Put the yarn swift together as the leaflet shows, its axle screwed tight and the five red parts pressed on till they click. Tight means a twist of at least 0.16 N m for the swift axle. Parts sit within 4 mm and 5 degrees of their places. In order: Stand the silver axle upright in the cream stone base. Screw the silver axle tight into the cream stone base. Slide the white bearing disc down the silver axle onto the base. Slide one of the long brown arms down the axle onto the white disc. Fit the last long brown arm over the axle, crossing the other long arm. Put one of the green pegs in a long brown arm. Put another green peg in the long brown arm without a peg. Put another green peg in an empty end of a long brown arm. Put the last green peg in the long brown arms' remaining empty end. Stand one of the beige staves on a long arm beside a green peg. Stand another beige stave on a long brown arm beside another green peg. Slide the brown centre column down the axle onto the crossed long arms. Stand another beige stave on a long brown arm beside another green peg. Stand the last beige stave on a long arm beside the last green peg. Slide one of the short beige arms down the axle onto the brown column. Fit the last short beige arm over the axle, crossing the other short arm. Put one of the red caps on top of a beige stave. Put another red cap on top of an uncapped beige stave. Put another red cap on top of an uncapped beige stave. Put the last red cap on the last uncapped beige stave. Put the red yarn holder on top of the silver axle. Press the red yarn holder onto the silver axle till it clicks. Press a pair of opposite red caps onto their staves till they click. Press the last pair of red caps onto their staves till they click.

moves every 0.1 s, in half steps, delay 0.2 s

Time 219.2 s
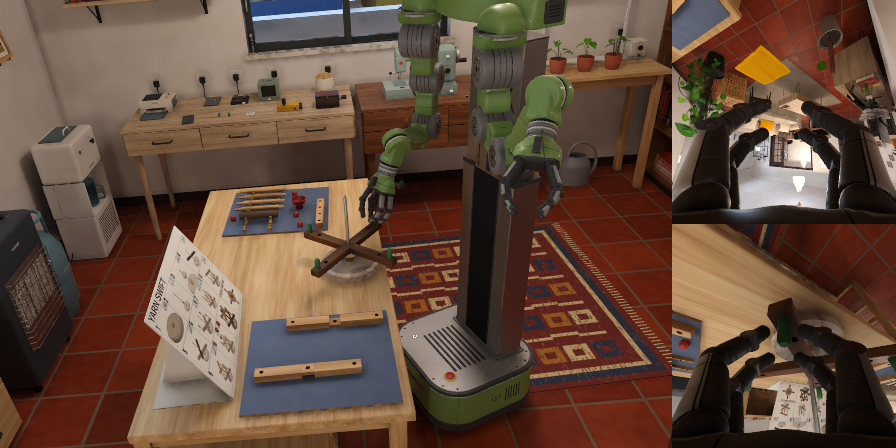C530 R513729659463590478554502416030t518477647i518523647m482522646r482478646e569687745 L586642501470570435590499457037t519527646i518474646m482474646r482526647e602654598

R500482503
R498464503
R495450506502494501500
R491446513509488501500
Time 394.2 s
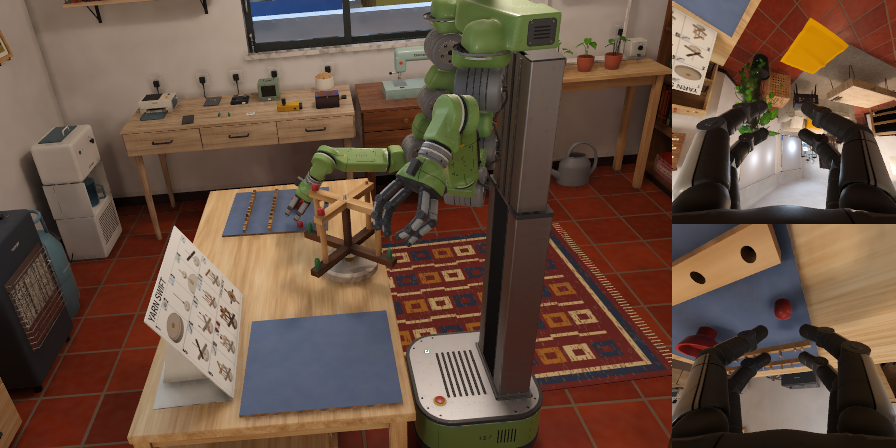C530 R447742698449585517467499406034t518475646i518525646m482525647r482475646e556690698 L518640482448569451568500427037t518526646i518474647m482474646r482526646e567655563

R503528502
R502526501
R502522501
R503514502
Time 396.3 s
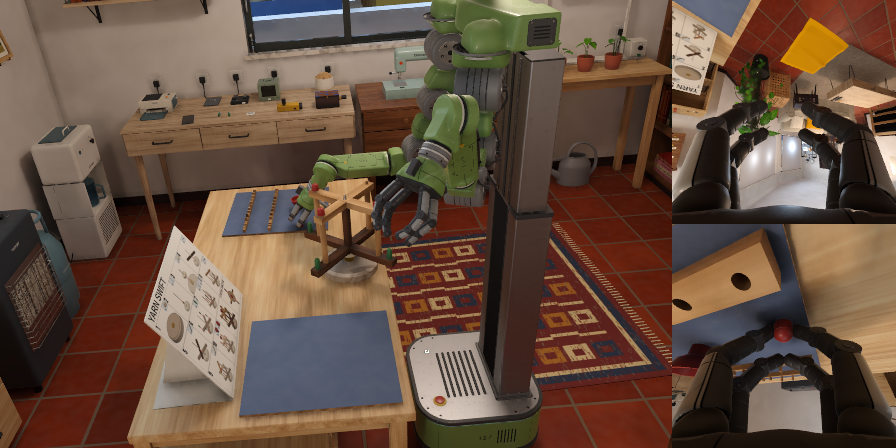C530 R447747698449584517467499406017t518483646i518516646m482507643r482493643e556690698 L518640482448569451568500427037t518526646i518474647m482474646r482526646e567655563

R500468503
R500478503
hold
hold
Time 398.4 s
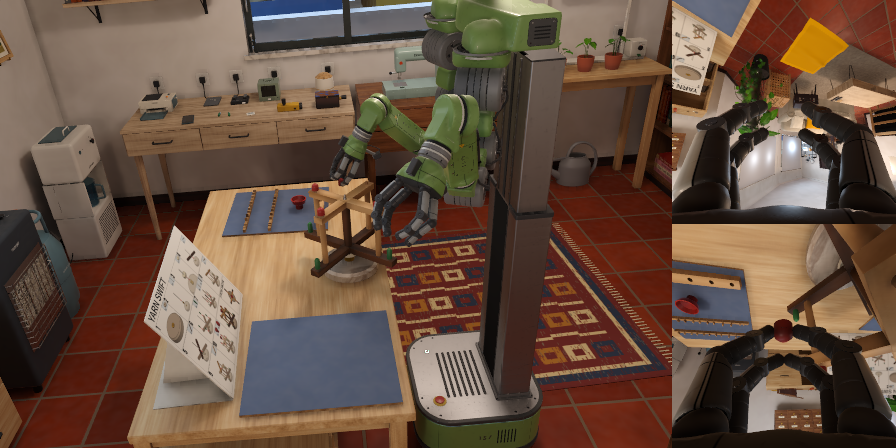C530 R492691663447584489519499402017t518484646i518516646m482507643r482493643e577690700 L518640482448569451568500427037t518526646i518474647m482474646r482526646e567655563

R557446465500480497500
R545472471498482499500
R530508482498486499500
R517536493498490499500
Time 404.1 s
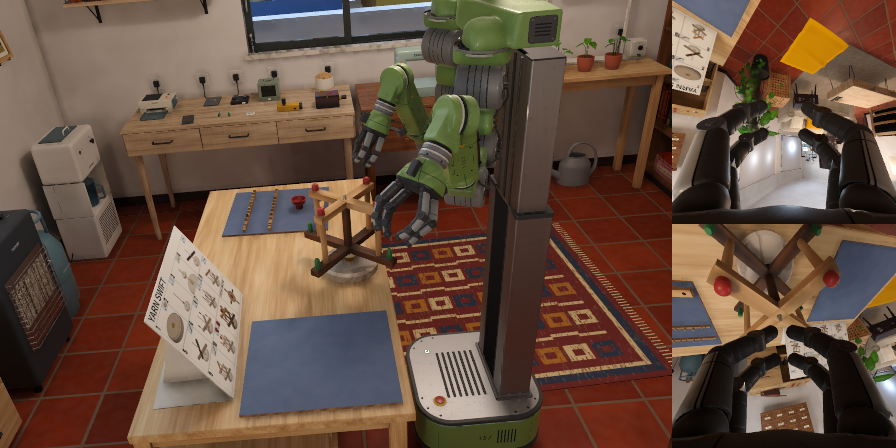C530 R506669637454585474518480404007t518487645i518510644m482511644r482489644e568678691 L518640482448569451568500427037t518526646i518474647m482474646r482526646e567655563

R439554592510498503500
R436560602512496504500i500501500r500499500
R436562607514496505500
R436564607515498506500
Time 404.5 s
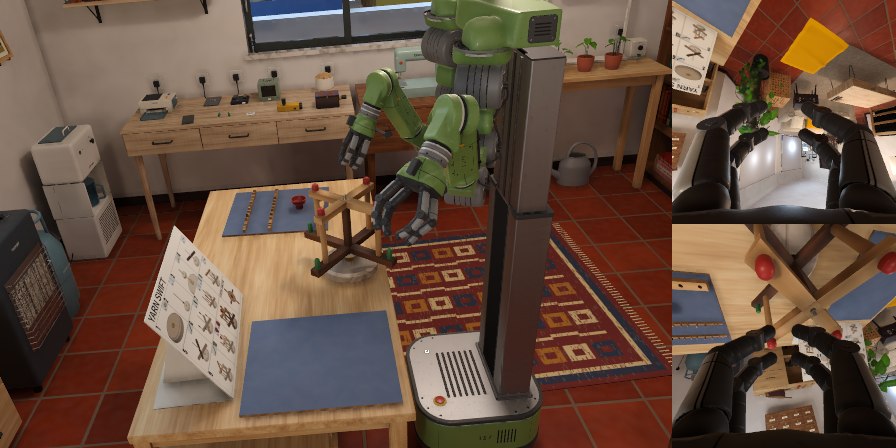C530 R492679657454586479520487403018t518483647i518517647m482516647r482483647e567684695 L518640482448569451568500427037t518526646i518474647m482474646r482526646e567655563

R435568604515498506500
R436568602518498506500
R438568600518500506500
R438568603518502506500
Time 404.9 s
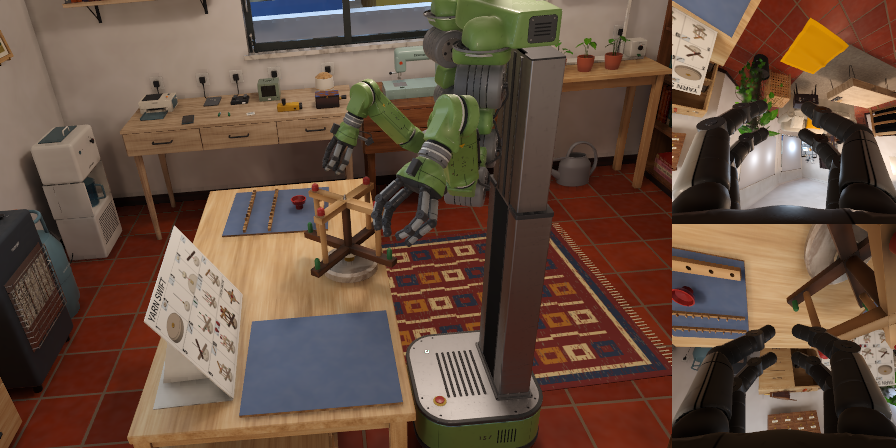C530 R481691675452586486522496403018t518483647i518517647m482516647r482483647e568688699 L518640482448569451568500427037t518526646i518474647m482474646r482526646e567655563

R436568607518504506500
R433566607518506506500
R431564606519508504500
R431562603520514502500
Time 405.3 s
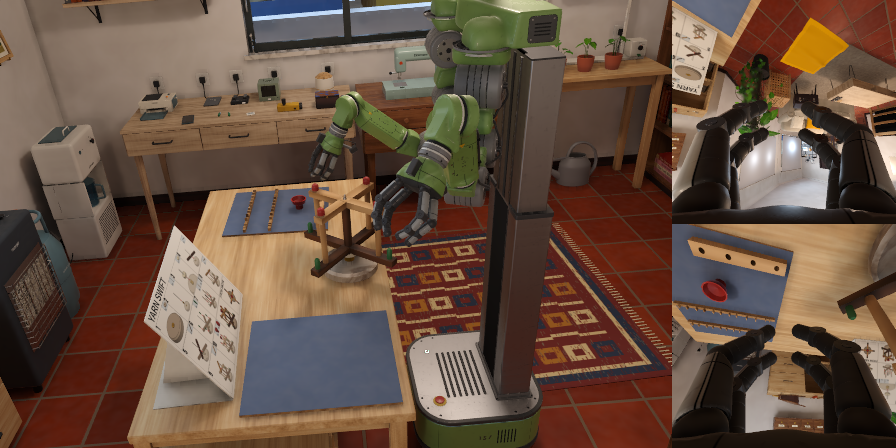C530 R465706699449586498519510402018t518483647i518517647m482516647r482483647e566689701 L518640482448569451568500427037t518526646i518474647m482474646r482526646e567655563

R429560599520522502500
R425560591522530501500
R427562578521536498500
R444570554520532497500
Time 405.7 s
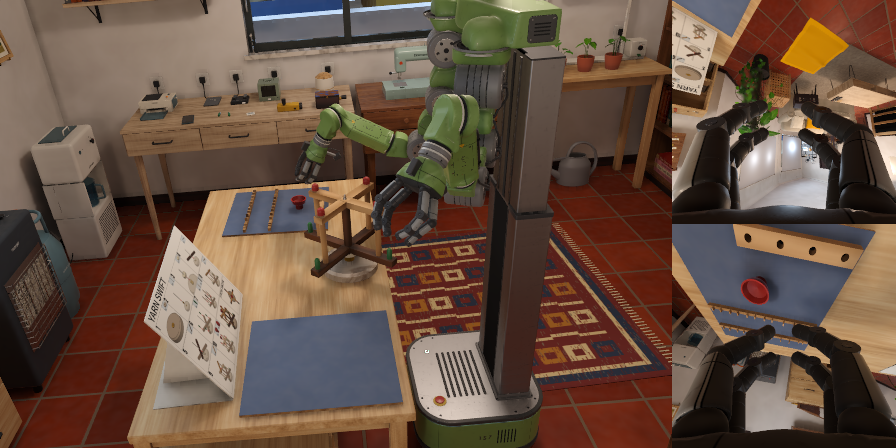C530 R450718720451585518503523403018t518483647i518517647m482516647r482483647e556688703 L518640482448569451568500427037t518526646i518474647m482474646r482526646e567655563

R466574527514524498500
R486564509507512500500
R498546503
R502526501
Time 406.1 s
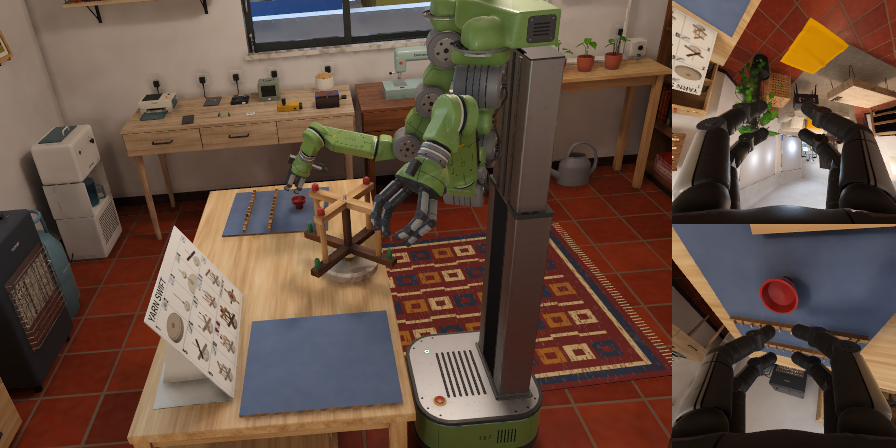C530 R444732726456584532490530405018t518483647i518517647m482516647r482483647e548686703 L518640482448569451568500427037t518526646i518474647m482474646r482526646e567655563

R502512501
hold
hold
hold
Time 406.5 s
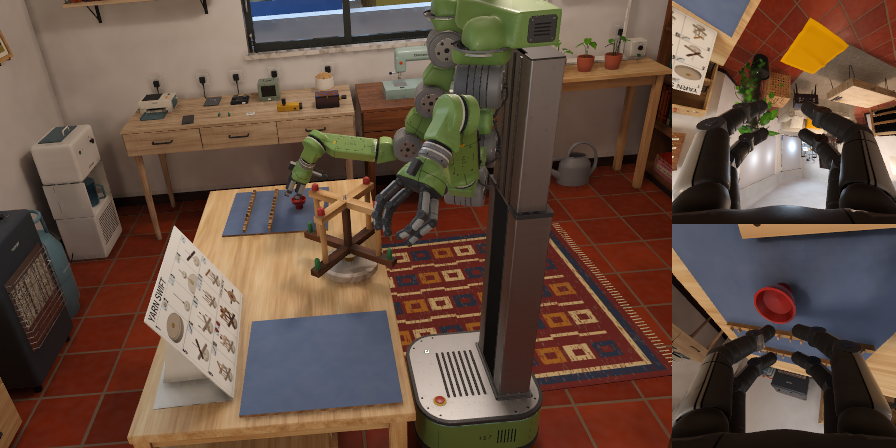C530 R444734726456584532489530405018t518483647i518517647m482516647r482483647e548686703 L518640482448569451568500427037t518526646i518474647m482474646r482526646e567655563

hold
R502500501
R503500500
hold
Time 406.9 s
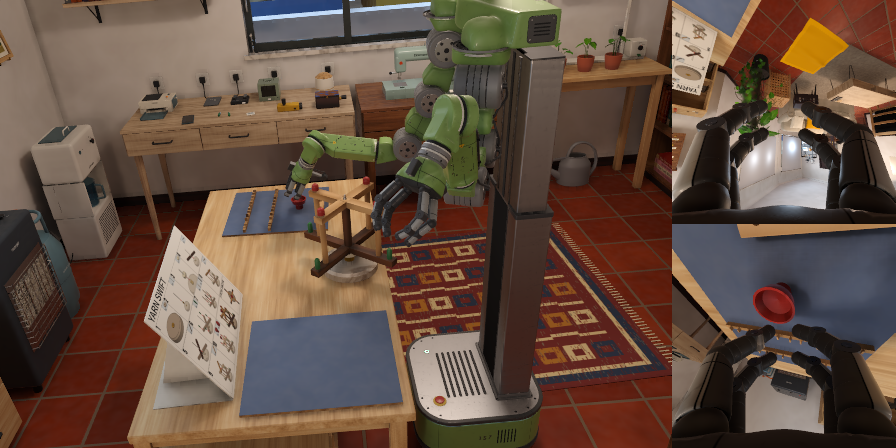C530 R444734725456584532490530405018t518483647i518517647m482516647r482483647e548686703 L518640482448569451568500427037t518526646i518474647m482474646r482526646e567655563

hold
R500502503
hold
R500508503
R500520503
R502532504
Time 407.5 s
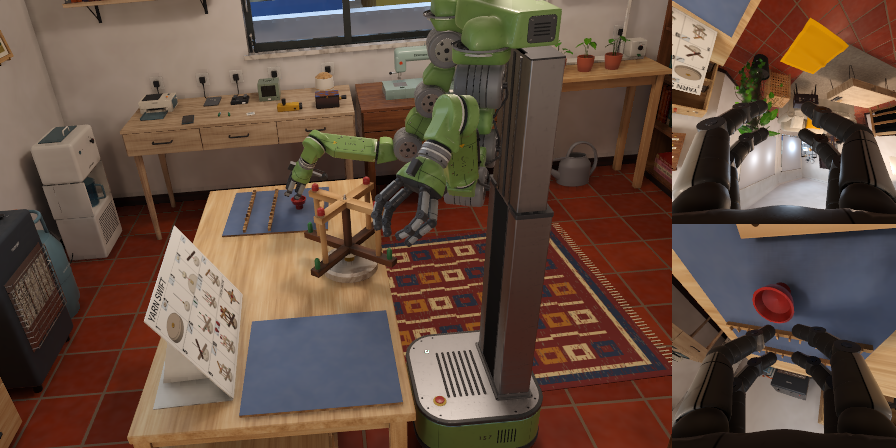C530 R444734725456584532490530405018t518483647i518517647m482516647r482483647e548686703 L518640482448569451568500427037t518526646i518474647m482474646r482526646e567655563

R503538502
R503536502
R503534502
R503526502
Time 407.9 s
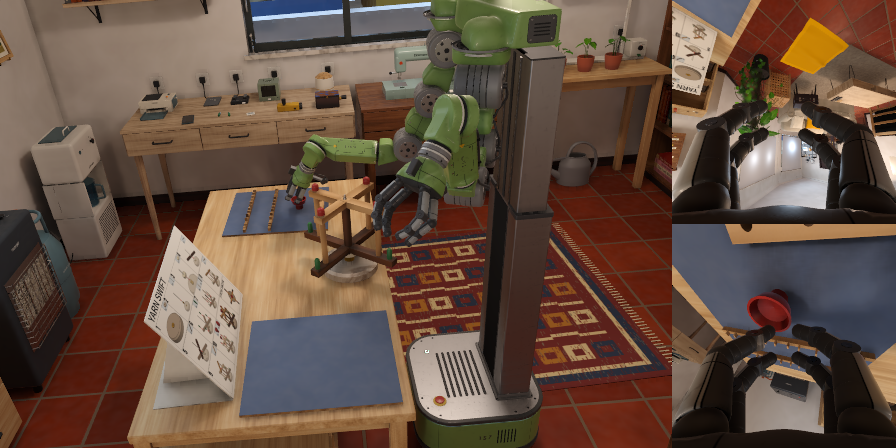C530 R444740725456584532490530405018t518483647i518517647m482516647r482483647e548686703 L518640482448569451568500427037t518526646i518474647m482474646r482526646e567655563

hold
hold
hold
Rt500506500i500495500m500494500r500505500
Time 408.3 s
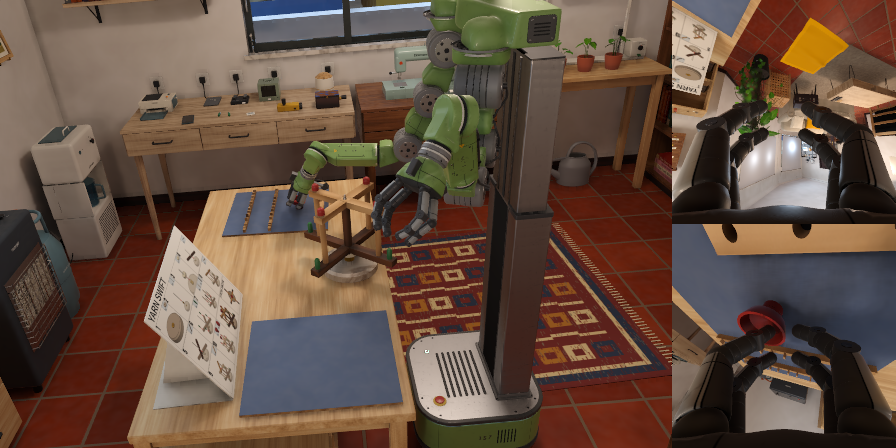C530 R444744725456584532490530405018t518483647i518517647m482516647r482483647e549686703 L518640482448569451568500427037t518526646i518474647m482474646r482526646e567655563

hold
Rt500506500i500495500m500494500r500505500
Rt500506500i500494500m500494500r500506500
Rt500505500i500494500m500494500r500506500
Rt500505500i500494500m500494500r500506500
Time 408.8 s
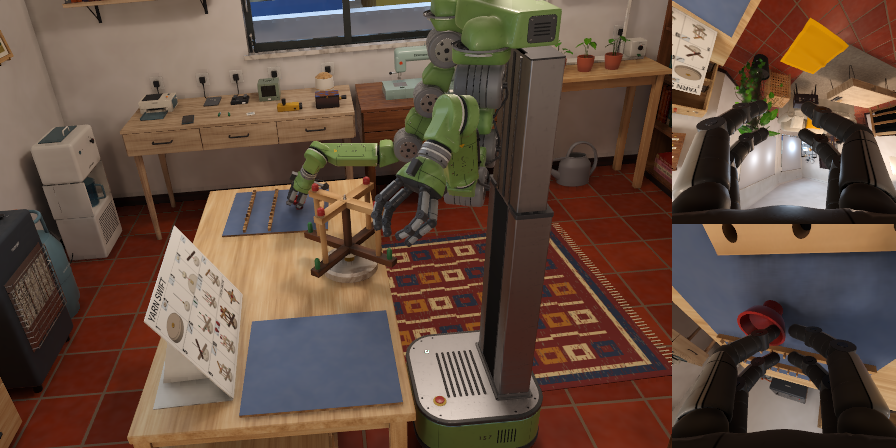C530 R444744725456584532490530405005t518491647i518511647m482510647r482489647e549686703 L518640482448569451568500427037t518526646i518474647m482474646r482526646e567655563

Rt500502499i500498499m500498499r500502499
Rt500510495i500486493m500488493r500512494
Rt500517490i500475485m500477486r500523486
R500504503t500522487i500468480m500470481r500530481
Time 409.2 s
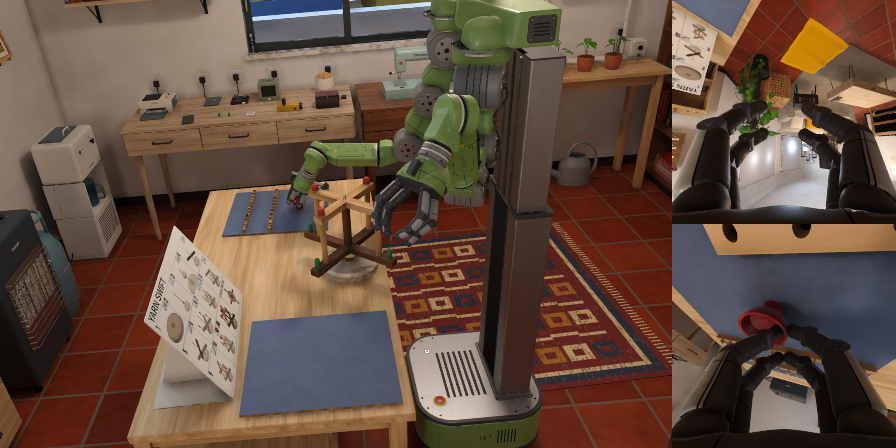C530 R444743725456584532490530405001t518493647i518510648m482506647r482492647e549686703 L518640482448569451568500427037t518526646i518474647m482474646r482526646e567655563

hold
R500496503
R500482503
R500470503
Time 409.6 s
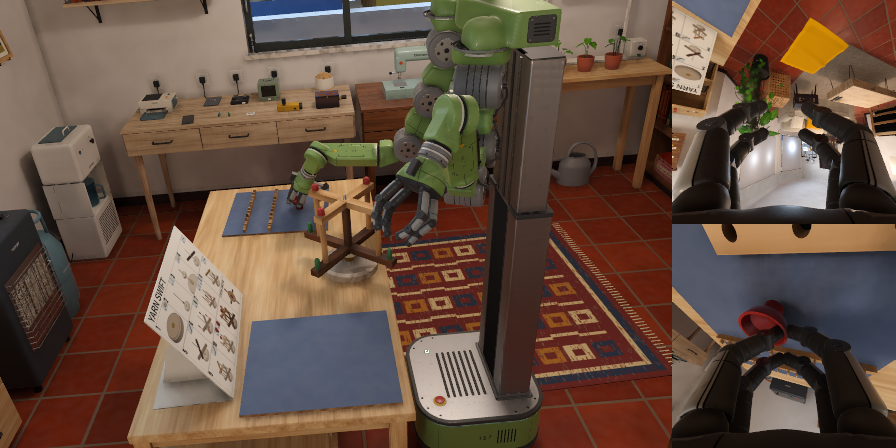C530 R444743725456584532490530405000t518494646i518508646m482504645r482494645e549686703 L518640482448569451568500427037t518526646i518474647m482474646r482526646e567655563

R500464503
R500472503
R500486503
hold
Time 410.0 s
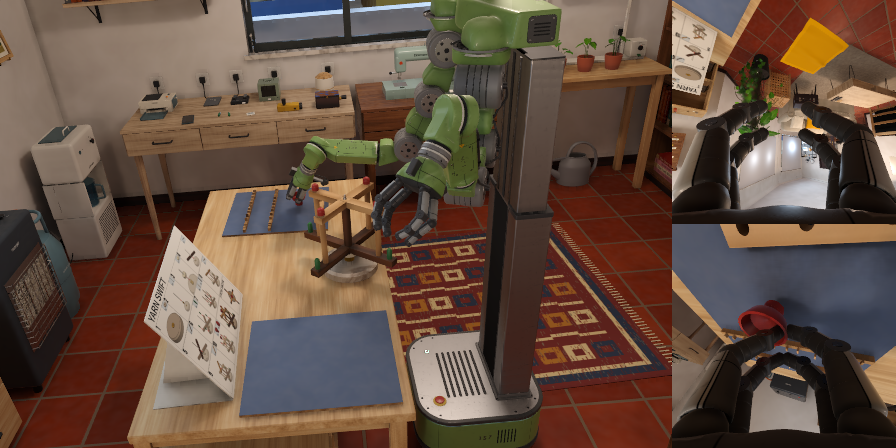C530 R444736725455584532490530405000t518494646i518508646m482504645r482494645e549686703 L518640482448569451568500427037t518526646i518474647m482474646r482526646e567655563

hold
hold
R502480501
R505456496500496500500
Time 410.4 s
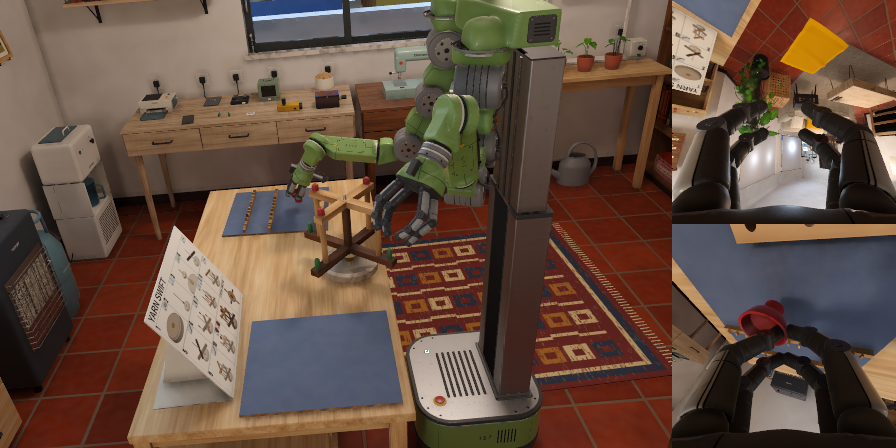C530 R444736725456584532490530405000t518494646i518508646m482504645r482494645e549686703 L518640482448569451568500427037t518526646i518474647m482474646r482526646e567655563

R514436481502488501500
R526428460502482501500
R543432433500474503500
R556440415498468503500
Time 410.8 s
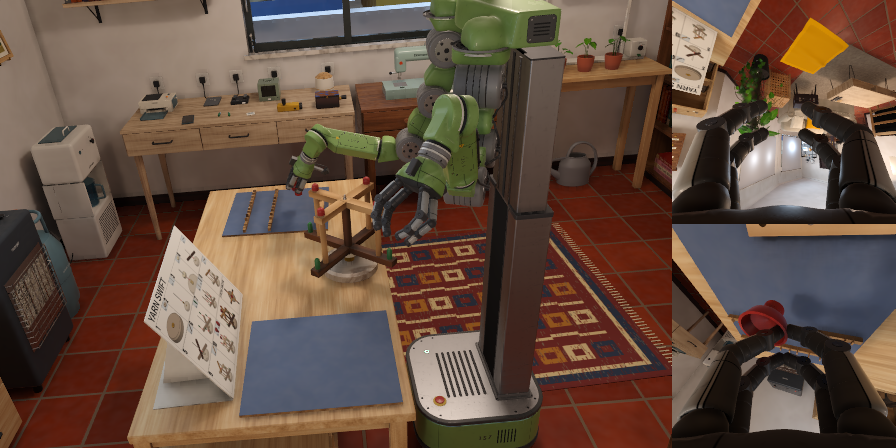C530 R447724720453583529496531405000t518494646i518508646m482504645r482494645e552687702 L518640482448569451568500427037t518526646i518474647m482474646r482526646e567655563

R562450404498464503500
R561454401500464503500
R562456400502464501500
R562452397500466500500
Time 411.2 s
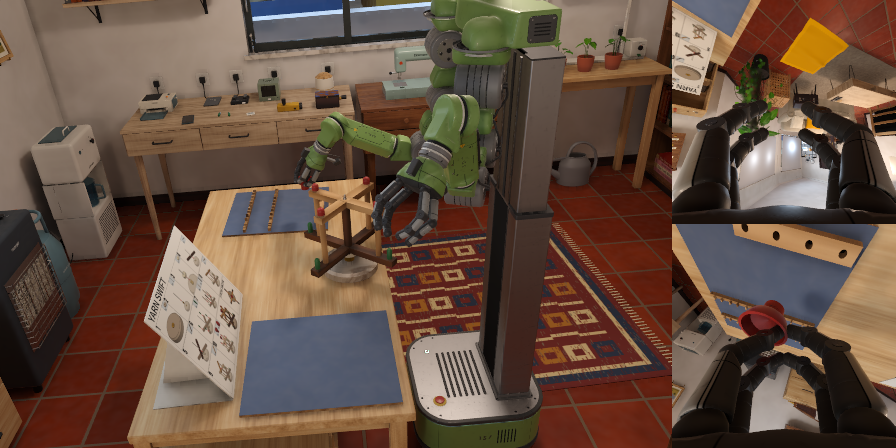C530 R460710698444581515521532407000t518494646i518508646m482504645r482494645e565689699 L518640482448569451568500427037t518526646i518474647m482474646r482526646e567655563

R558450396498466499500
R555448399498468499500
R556444402500468497500
R556438402500470497500
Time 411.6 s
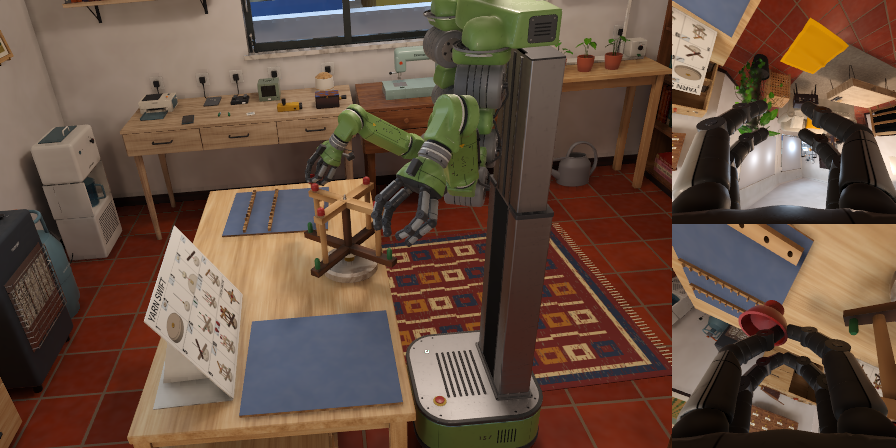C530 R472699675442581502541532415000t518494646i518508646m482504645r482494645e571689698 L518640482448569451568500427037t518526646i518474647m482474646r482526646e567655563

R554434404500470497500
R552428400501472496500
R548426402501472496500
R546428402499472494500
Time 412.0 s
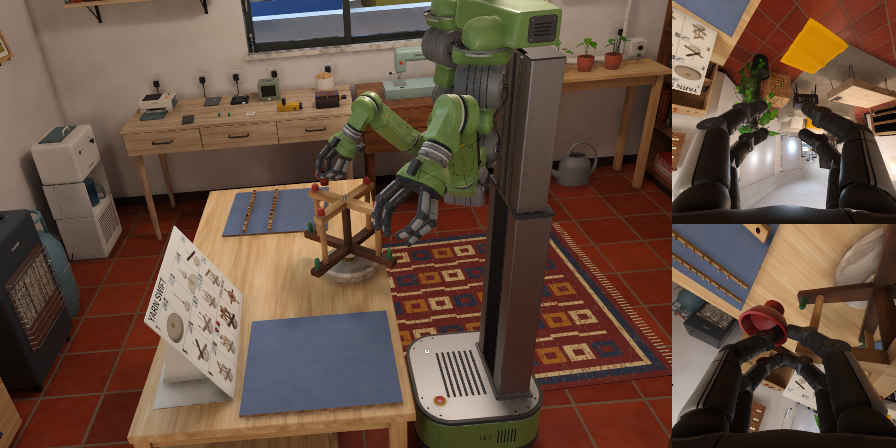C530 R481687657444582493556532424000t518494646i518508646m482504645r482494645e567686694 L518640482448569451568500427037t518526646i518474647m482474646r482526646e567655563

R547434401499472494500
R546442402499474494500
R543458413499476494500
R539478429499478494500
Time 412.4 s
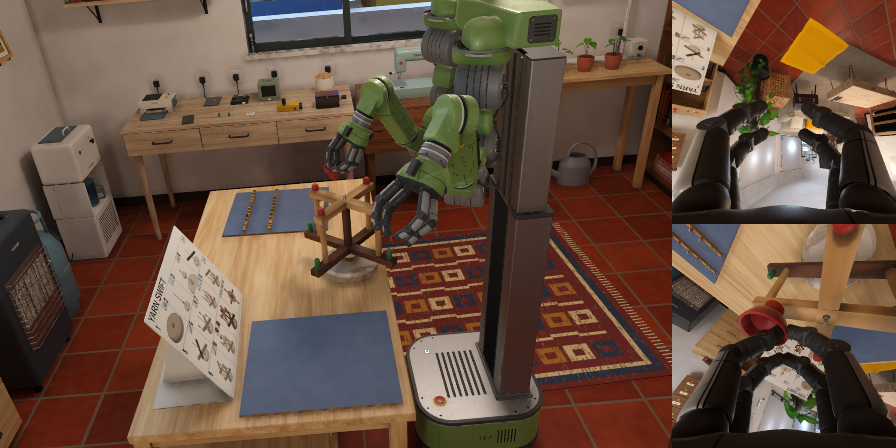C530 R491673636449584483571531436000t518494646i518508646m482504645r482494645e560679685 L518640482448569451568500427037t518526646i518474647m482474646r482526646e567655563

R527510453500482497500
R515534476498488499500
R506544492
R503540500
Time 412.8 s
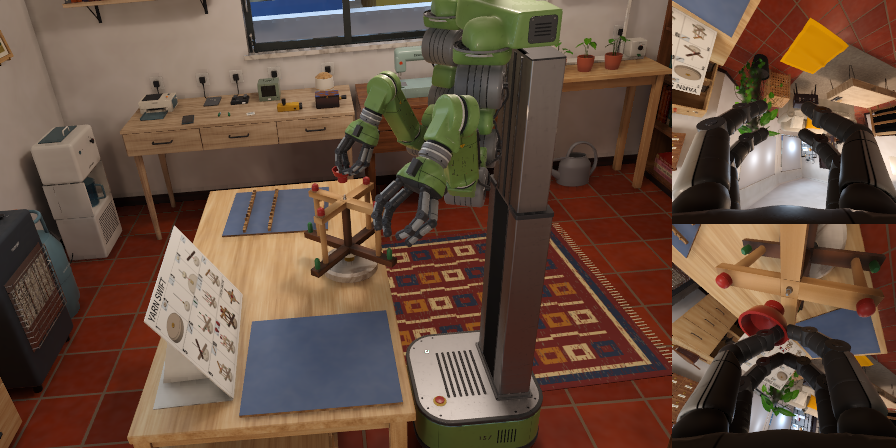C530 R497673624453585478579529445000t518494646i518508646m482504645r482494645e560678681 L518640482448569451568500427037t518526646i518474647m482474646r482526646e567655563

R503526502
R502512504
Re503474490
hold
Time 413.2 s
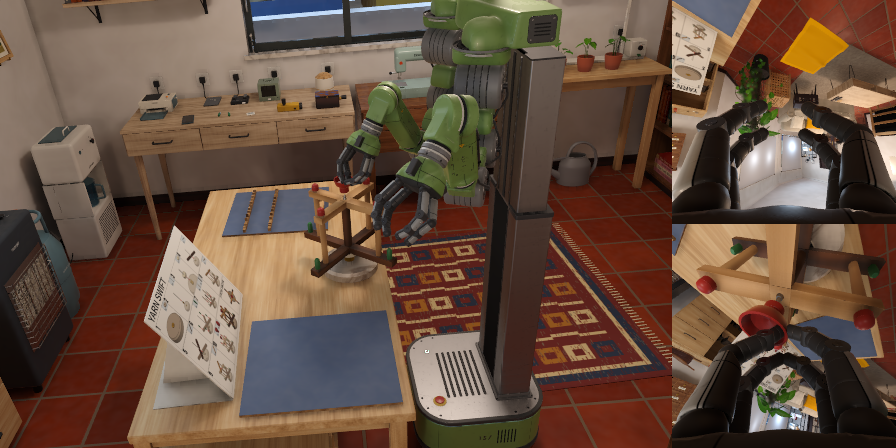C530 R497678623453585477579529446000t518494646i518508646m482504645r482494645e562681683 L518640482448569451568500427037t518526646i518474647m482474646r482526646e567655563

hold
Re501474488
hold
hold
R504510505
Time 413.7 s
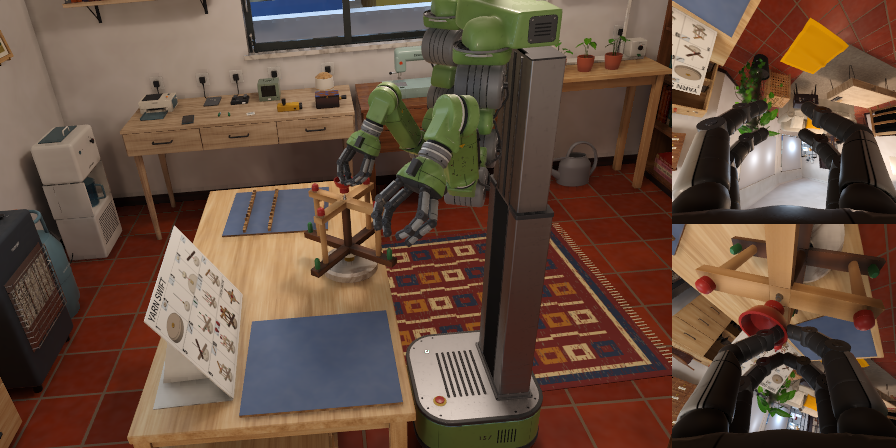C530 R497678623453585477579529446000t518494646i518508646m482504645r482494645e562681683 L518640482448569451568500427037t518526646i518474647m482474646r482526646e567655563

R504518505
R503522507499500502500
R501520506
R502516504
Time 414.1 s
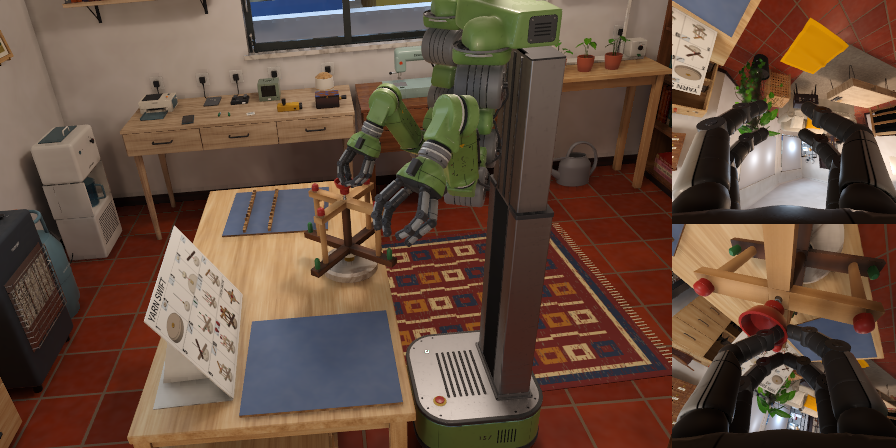C530 R497680623453585477579529446000t518494646i518508646m482504645r482494645e563682684 L518640482448569451568500427037t518526646i518474647m482474646r482526646e567655563

hold
hold
hold
R498504506t500515492i500475486m500478487r500522487
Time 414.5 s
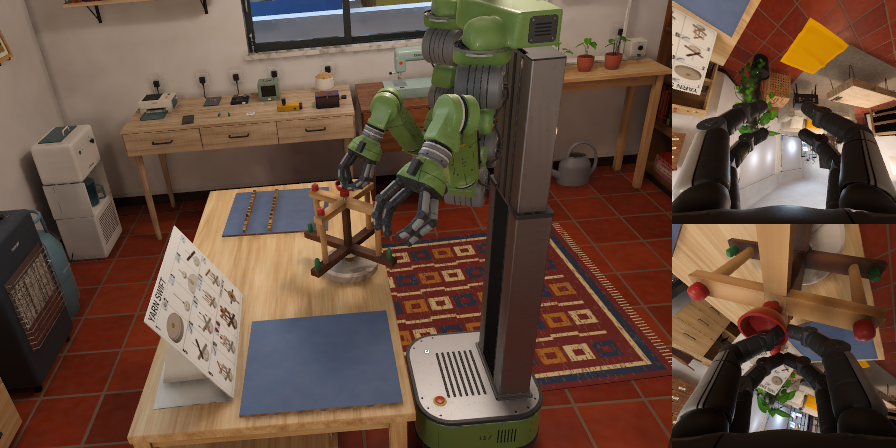C530 R498682623452585476579529445000t518495646i518508646m482504645r482494645e564683685 L518640482448569451568500427037t518526646i518474647m482474646r482526646e567655563

R498502506t500505498i500491497m500492497r500508497
Rt500499500i500501500m500501500r500499500
Rt500499500i500501500m500501500r500499500
Rt500498499i500501499m500501499r500499499
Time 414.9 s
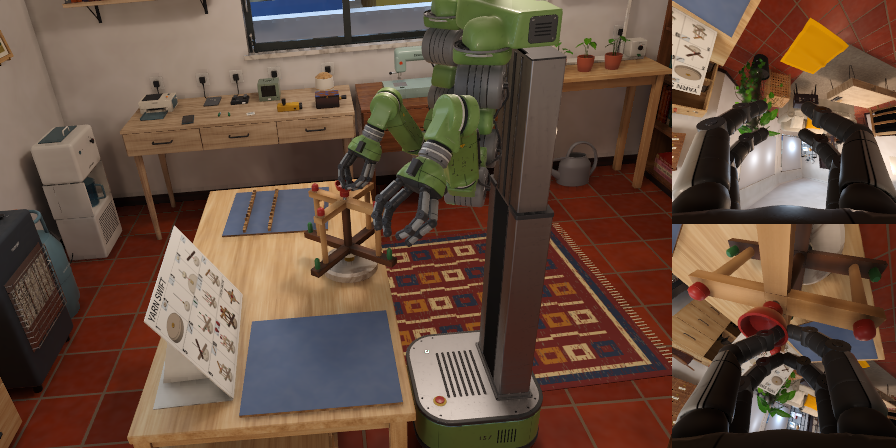C530 R497682623452585476579529445000t518494646i518509647m482505646r482493646e564683685 L518640482448569451568500427037t518526646i518474647m482474646r482526646e567655563

Rt500498499i500501499m500502499r500498499
Rt500494500i500505500m500506500r500495500
Rt500488501i500511500m500513501r500489501
Ri500509500m500512501r500490501
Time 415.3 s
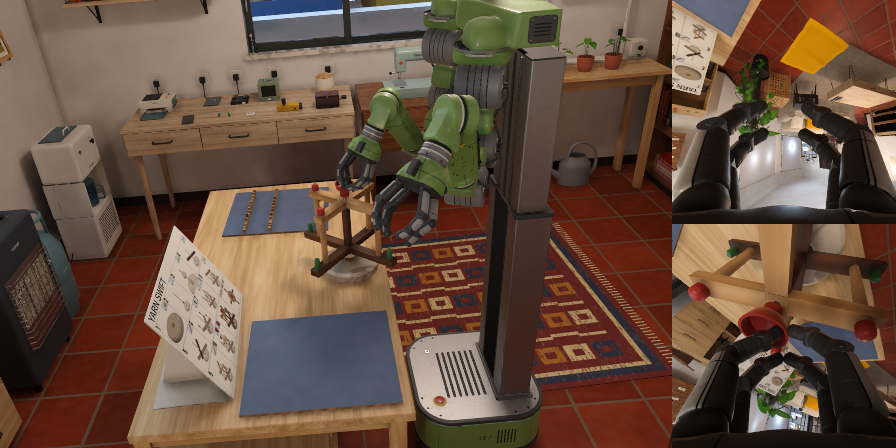C530 R497682624453585476579529445004t518491645i518511646m482507645r482491645e564683685 L518640482448569451568500427037t518526646i518474647m482474646r482526646e567655563

R501502506m500509501r500492501
hold
Rt500499500
R502502504
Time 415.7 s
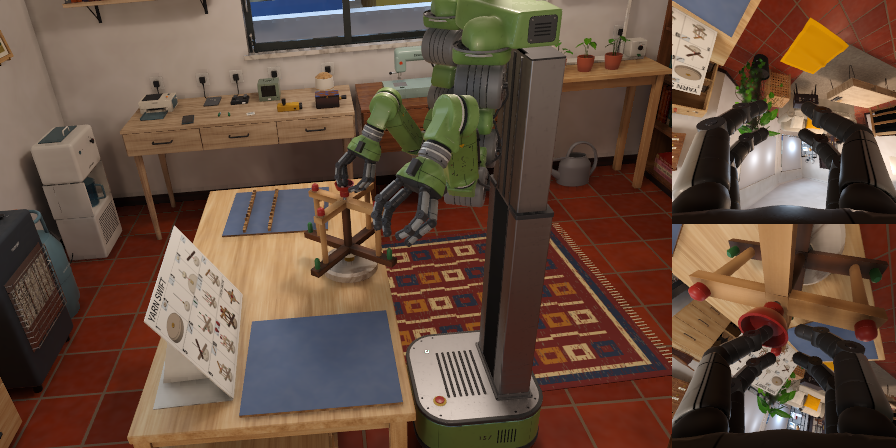C530 R497682624453585476579529445025t518480646i518521646m482519646r482480646e564683685 L518640482448569451568500427037t518526646i518474647m482474646r482526646e567655563

hold
R502492504
R500478503498500499500
R497472508491498496500
R489476515480498493500
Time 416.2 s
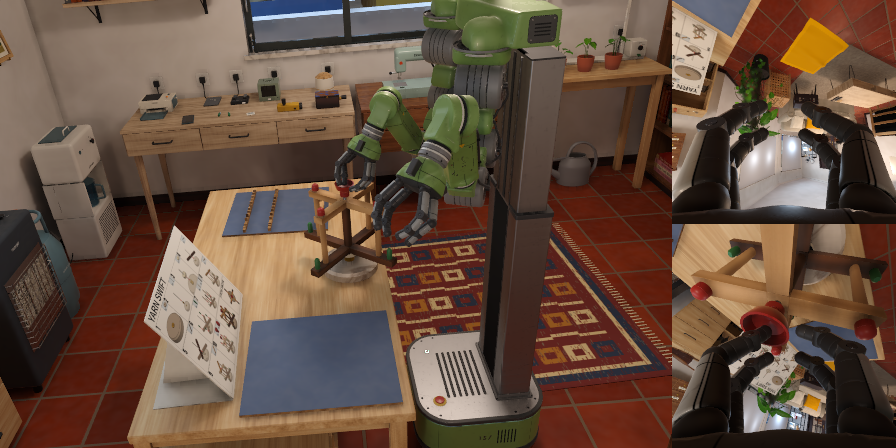C530 R497680624453585476579528445026t518479646i518521646m482520647r482479647e563682684 L518640482448569451568500427037t518526646i518474647m482474646r482526646e567655563

R483484520470498491500
R480494525461496486500
R481500523462496488500
R486504519471498489500
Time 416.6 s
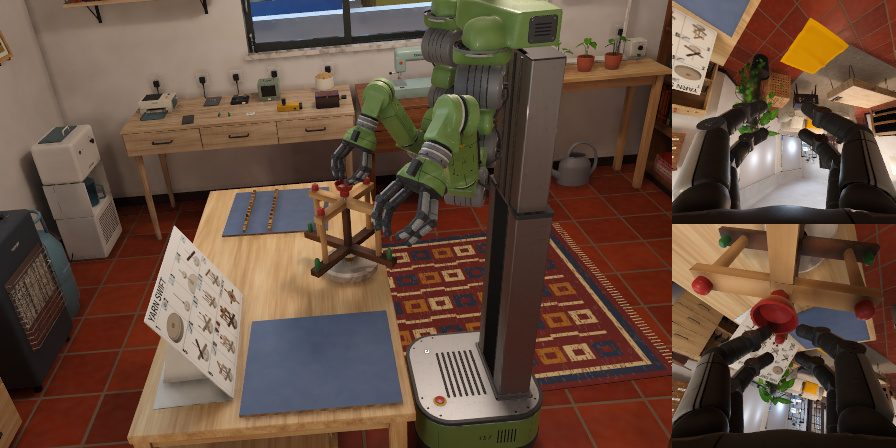C530 R494676626459581459581512443026t518479646i518521646m482521647r482479647e560683688 L518640482448569451568500427037t518526646i518474647m482474646r482526646e567655563

R493508510482498494500
R498510506
R500514503
R500514503
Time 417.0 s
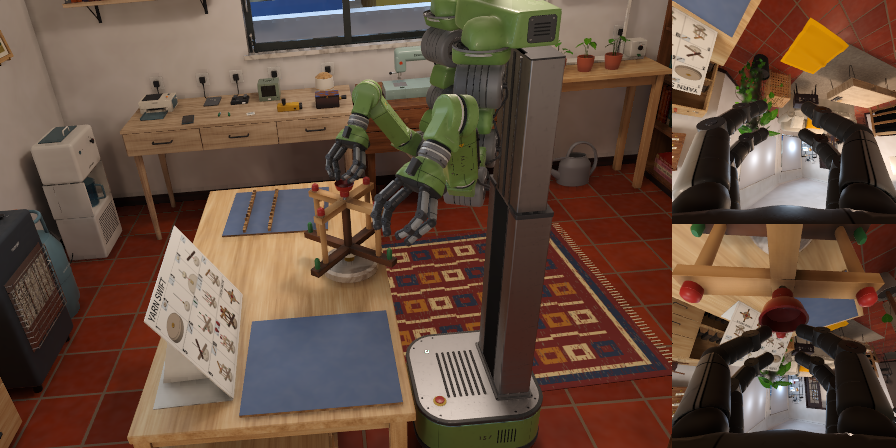C530 R492677628464576447582499443026t518479646i518521646m482521647r482479647e561686691 L518640482448569451568500427037t518526646i518474647m482474646r482526646e567655563

R499516504
R498518506i500501501
R498520506t501498501
R501522506t501497501
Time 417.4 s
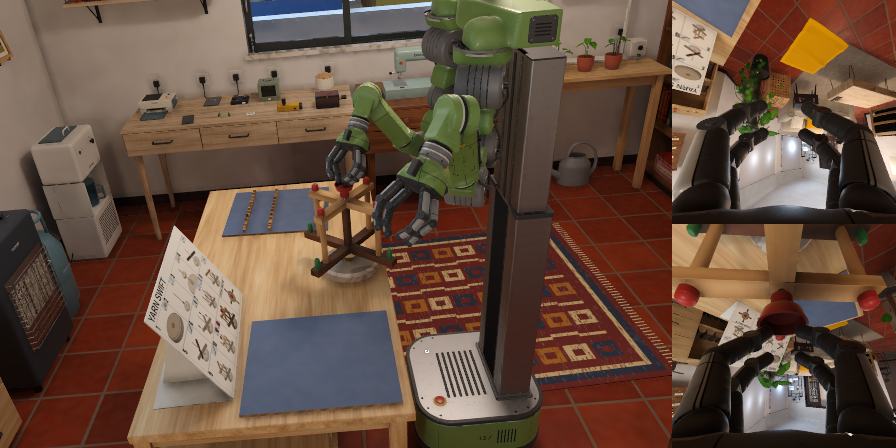C530 R492678628463576446583500443021t518482646i518519646m482521647r482479647e562686692 L519640482448569451568500427037t518526646i518474647m482474646r482526646e567655563

R501522506t501495502i500503502
Ri500506502
Rt501494502i500507502
Rt501493502i500508503
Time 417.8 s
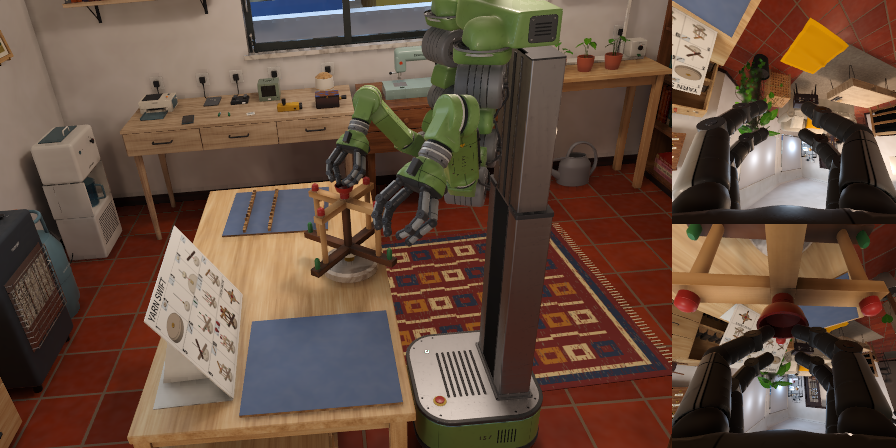C530 R492680628463576446582500443018t518482646i518516645m482521647r482479647e563687693 L518640482448569451568500427037t518526646i518474647m482474646r482526646e567655563

R499504504i500510503
R499490504t501492502i500511503
R499476504i500512503
R499468504i500511502
R501476506t499500500i500500499
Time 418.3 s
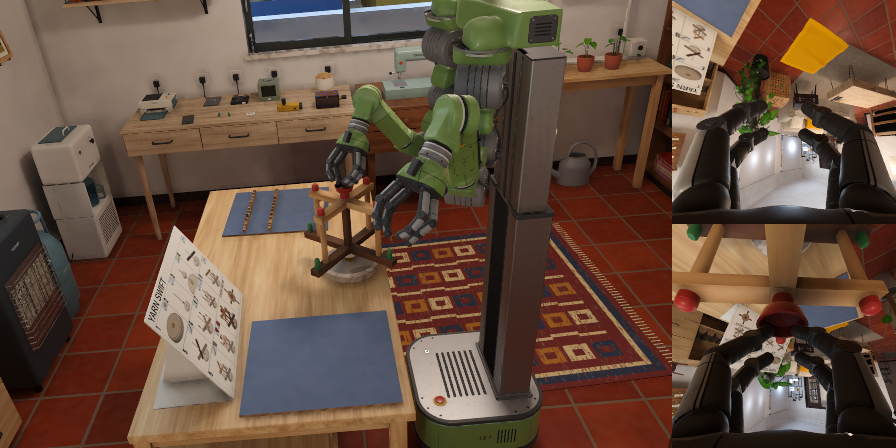C530 R492678628464576447582500443028t519478647i518521647m482521647r482479647e561686692 L518640482448569451568500427037t518526646i518474647m482474646r482526646e567655563

R502488504t499504499i500495499
hold
Rt500503499i500496499
hold
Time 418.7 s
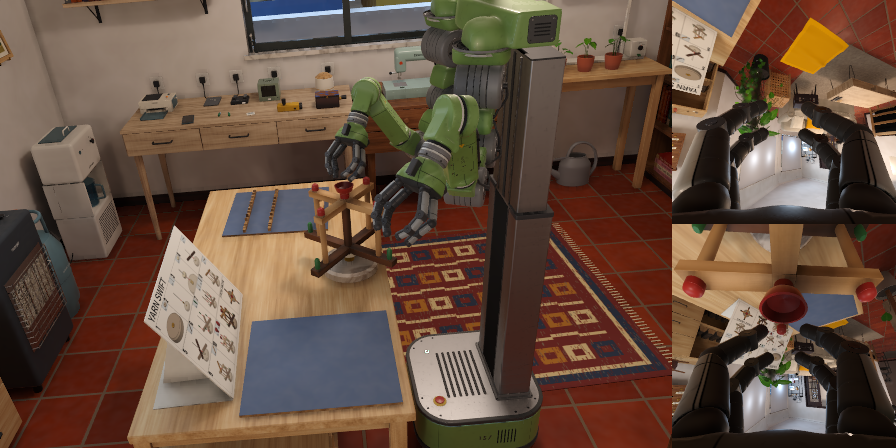C530 R492674628464576447582500443031t519477647i518524647m482521647r482479647e559685690 L518640482448569451568500427037t518526646i518474647m482474646r482526646e567655563

R501492506t500506500i500494500m500495500r500505500 L498504516500502500500t500496500i500505500m500504500r500495500
R503474507t500505500i500495500 L492510536500504500500
R506466509501502498500t500505500i500495500m500495500r500505500 L482516563500510497500t500496500i500505500m500504500
R511472515502502497500t500505500i500494500m500495500r500505500 L473524592501518496500t500496500i500505500m500504500r500495500
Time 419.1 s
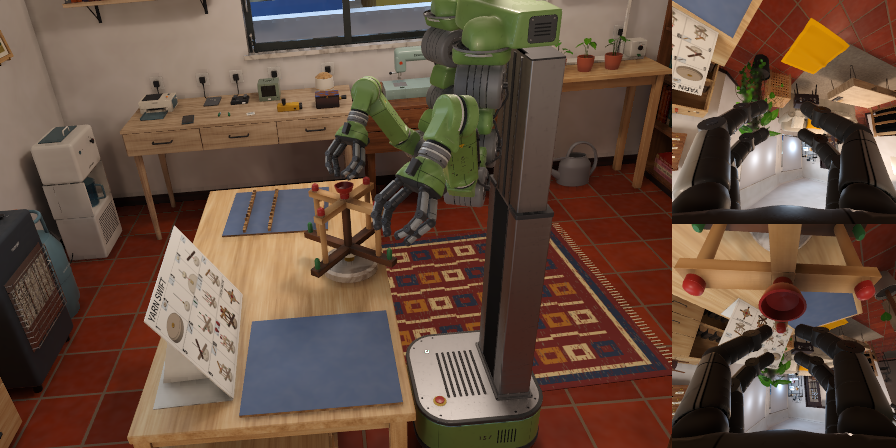C530 R492671628464576447582500443019t519483647i518518647m482517647r482482647e558684690 L517640485447569451568500426030t518523646i518477647m482476646r482523646e567656565

R519492528505502496500t500505500i500495500m500495500r500505500 L464528612502526494500t500496500i500505500m500504500r500495500
R526520543507504493500t500505500i500495500m500495500r500505500 L457532622501536491500t500496500i500505500m500504500
R536534556510506493500t500505500i500494500m500494500r500506500 L452534625503544490500t500496500i500505500m500504500r500495500
R547532565513508489500t500505500i500494500m500494500r500506500 L448538623505548486500t500496500i500505500m500504500r500495500
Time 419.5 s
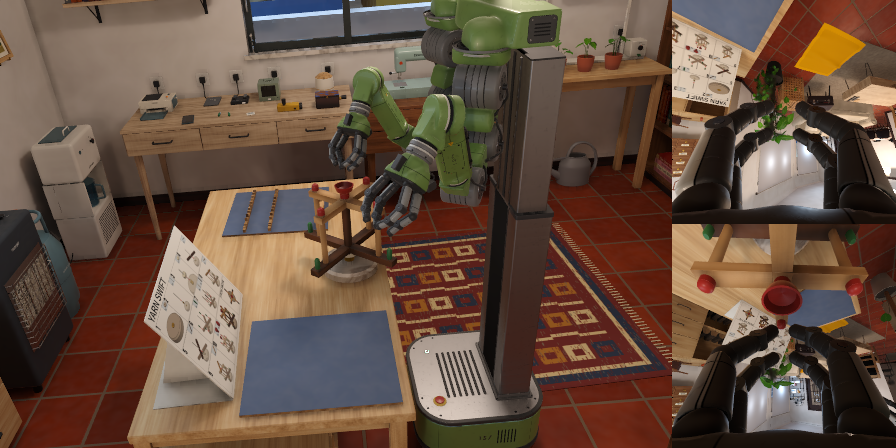C530 R495669633465579450581499442008t519488647i518512647m482512647r482488647e559682691 L510646505442572461554497416020t518519646i518482647m482481646r482518646e568661576

R550518568515508489500t500505500i500494500m500494500r500506500 L443538617504550484500t500496500i500505500m500504500r500495500
R546502563514508491500t500503499i500495498m500495498r500505498 L435536614504552484500t500496500i500505500m500504500r500495500
R534502552511506491500t500511495i500483492m500483492r500517492 L429536612506552485500t500496500i500505500m500504500r500495500
R524520539507504493500t500521488i500471482m500471482r500529482 L427536612507550483500t500496500i500505500m500504500r500495500
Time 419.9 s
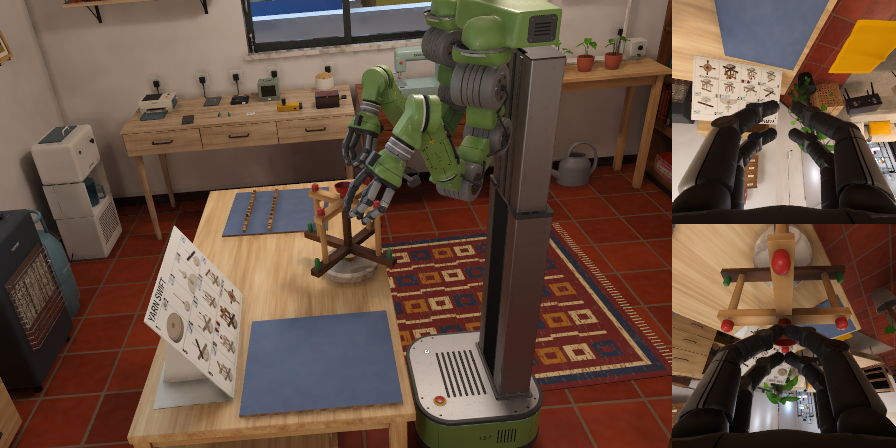C530 R505673646468585460578500437000t519493647i518507647m482507647r482493647e570680697 L498653530441579483522495403009t518514646i518488647m482485646r482512647e567661584

R514536525505502496500t500526484i500464475m500464475r500536475 L429538616507546483500t500496500i500505500m500504500r500495500
R505544514 L431534620507540487500t500496501i500505500m500504500r500495500
R500534507501500498500m500465475r500535475 L440528624505534489500t500496501m500504500r500496500e473494510
R499518504i500465475 L451526630504528491500t500495500m500505500e479496515
